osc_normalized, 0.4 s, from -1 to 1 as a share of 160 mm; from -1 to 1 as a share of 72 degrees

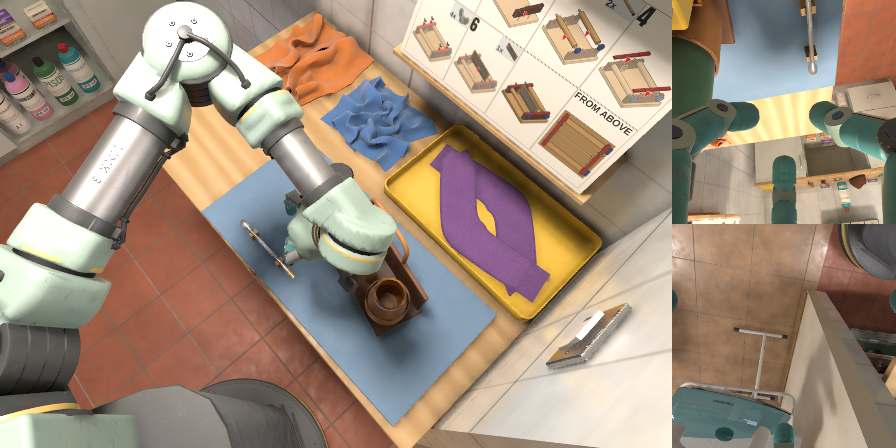R 381 -410 283, 0 0 -100, 0 100 0, 142, tips 0 -82 147, 71 41 147, -71 41 147. L 380 338 210, -19 51 -84, -79 -59 -18, 41, tips 0 28 147, 23 -14 146, -26 -15 147. Base. Camera 331 43 891, 14 38 -92, 93 -36 0

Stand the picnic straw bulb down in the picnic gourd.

[-0.001, -0.005, -0.002, 0.000, 0.000, 0.000, -1.00, 0.000, 0.000, 0.000, 0.000, 0.000, 0.000, 0.000, 0.000, 0.000, -0.147, -0.089, -0.538, 0.127, -0.014, 0.063, 0.59, 0.000, -0.028, -0.004, -0.023, 0.015, -0.007, 0.033, 0.017, -0.007, 0.000, 0.000, 0.000]
